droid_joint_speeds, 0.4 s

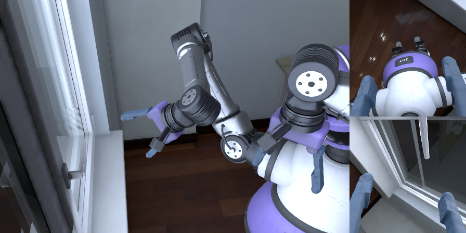R joints 13 138 24 125 -76 109 -153, 299 -434 1385, 16 -75 -64, 2 -65 76, 100. L joints 147 -5 -86 57 -37 115 -103, 302 -61 1482, 0 0 -100, 0 -100 0, 100. Torso joints 327. Camera 782 37 1950, -64 -47 -61, -59 81 -1

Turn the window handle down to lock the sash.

[-0.21, 0.00, -0.42, 0.30, -0.86, -0.14, 0.20, 0.00, 0.00, 0.00, 0.00, 0.00, 0.00, 0.00, 0.00, 0.00, 0.000]
